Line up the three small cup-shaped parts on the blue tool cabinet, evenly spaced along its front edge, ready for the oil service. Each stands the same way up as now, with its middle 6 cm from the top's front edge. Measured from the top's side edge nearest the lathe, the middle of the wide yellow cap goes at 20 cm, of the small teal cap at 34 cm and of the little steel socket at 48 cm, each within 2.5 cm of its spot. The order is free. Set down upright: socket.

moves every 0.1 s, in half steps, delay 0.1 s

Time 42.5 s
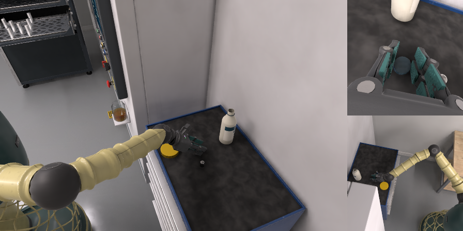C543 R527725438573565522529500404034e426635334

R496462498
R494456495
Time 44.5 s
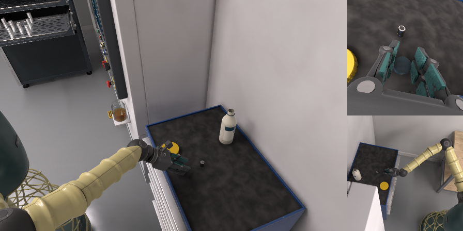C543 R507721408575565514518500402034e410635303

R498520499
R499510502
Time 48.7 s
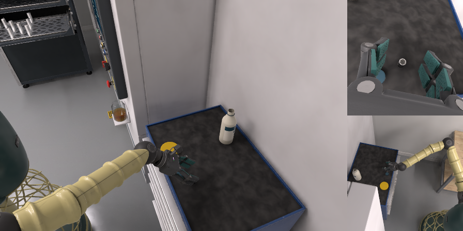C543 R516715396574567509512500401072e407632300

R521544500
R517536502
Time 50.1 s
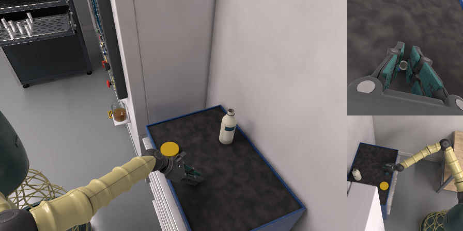C543 R520725396574567509512500401016e411636303

hold
R500488500
R498470499
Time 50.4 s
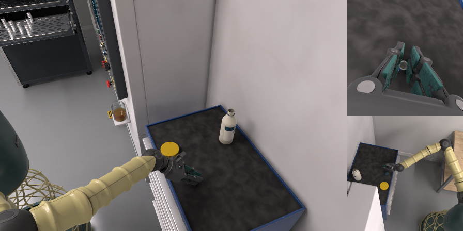C543 R520725396574567509512500401016e411636303

R498460495
R497460489
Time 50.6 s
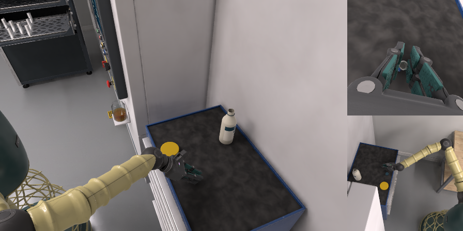C543 R520721396574567509512500401016e411635303

R498470490
R500486496
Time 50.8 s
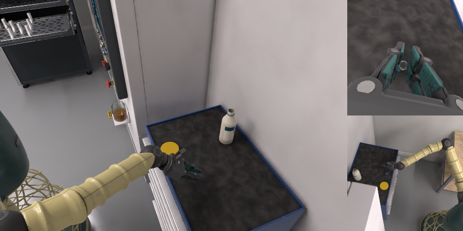C543 R520718395574567509512500401016e409633301

hold
hold
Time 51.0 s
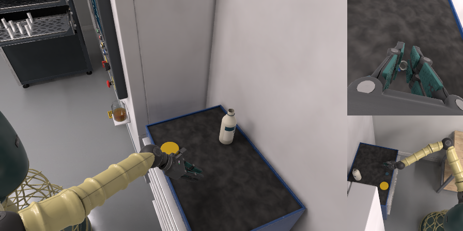C543 R520716394574567509512500401016e408633301

hold
R498496478500504500500
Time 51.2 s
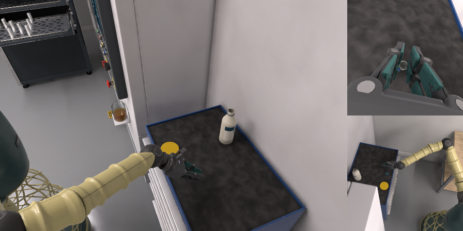C543 R520716394574567509512500401016e408633301

R498496452500506500500
R496498435500508500500
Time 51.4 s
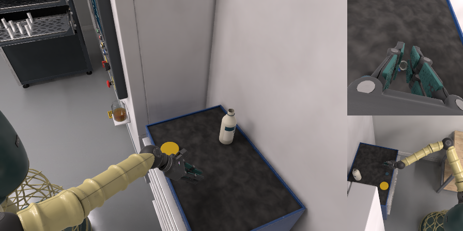C543 R520716391574567507510500401016e408633300

R498502431500512500500
R500512444500510500500
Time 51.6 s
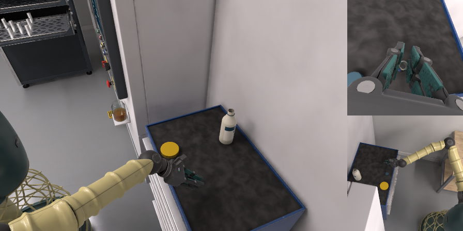C543 R520716383574567505507500400016e405634295

R500524462500508500500
R498534478
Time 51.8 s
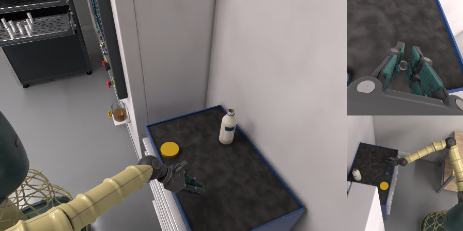C543 R520718378574567503504501400016e403636292

R498534490
R499526497
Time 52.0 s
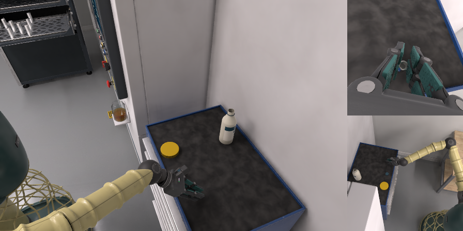C543 R520722376574567502502501400016e403638291

R499518502
hold
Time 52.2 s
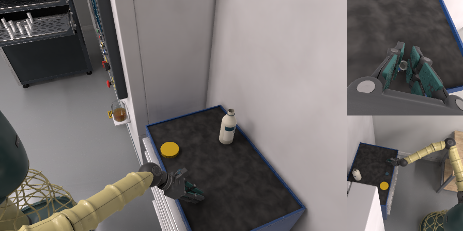C543 R520725375574567502502501400016e403639291

hold
hold
R500500500500500500527
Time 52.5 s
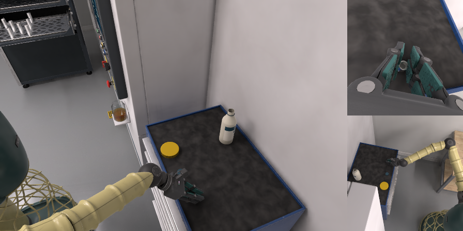C543 R520725375574567502502500400016e403640291

hold
hold
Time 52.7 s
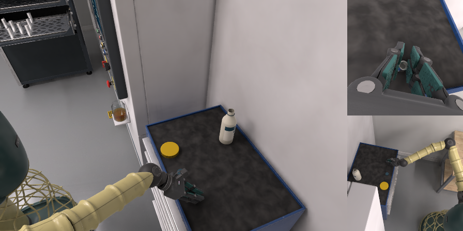C543 R520725375574567502502501400016e403640291

R499500502
R496494503
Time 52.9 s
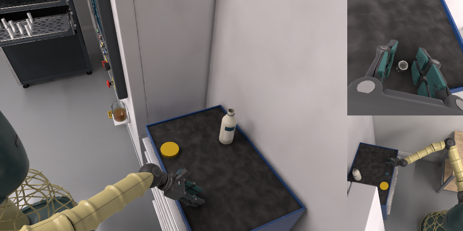C543 R520725375574567502502500400043e403640291

R495472502
R493450501
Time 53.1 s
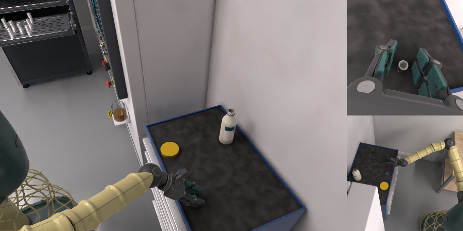C543 R520725375574567502502501400043e403640291

R485434503499498502500e479484484
R474430507499494502540
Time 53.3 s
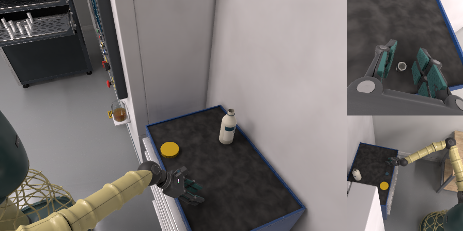C543 R519720375574567502502500400043e402638290

R457436509499488502540
R441444514498482504540
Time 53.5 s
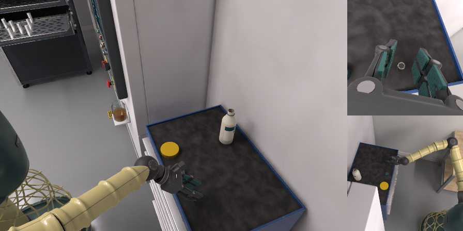C543 R518714376574567503503500400043e399637287

R420454519499476506540
R407464523499472506533
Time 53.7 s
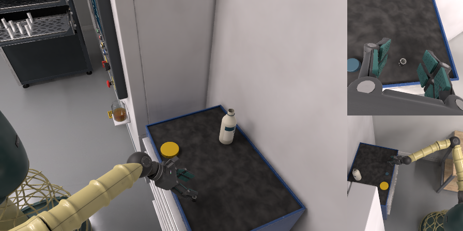C543 R511706377573568508511500401079e394636283

R399472524499470506500
R399478524499472506500
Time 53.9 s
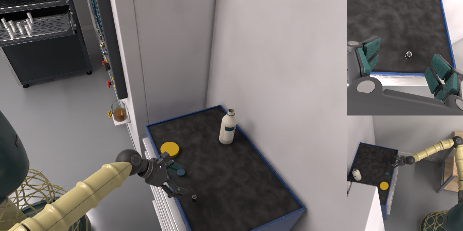C543 R501702379570570515521500402107e388637277

R417486520500478504500
R440490516500486504500
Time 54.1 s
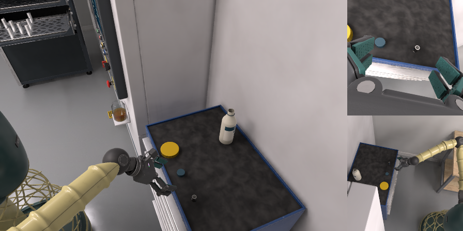C543 R490699382567571522531500405112e383641271

R468496510
hold
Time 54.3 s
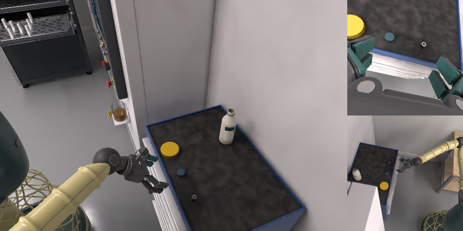C543 R483698383565571525536500407112e380644268

hold
hold
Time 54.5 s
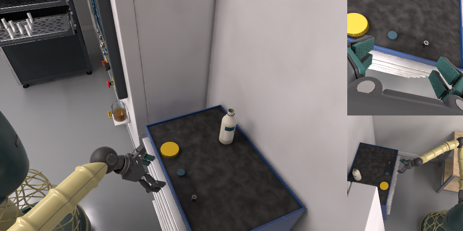C543 R482698384565572526537500407112e380644268

R500498500
hold
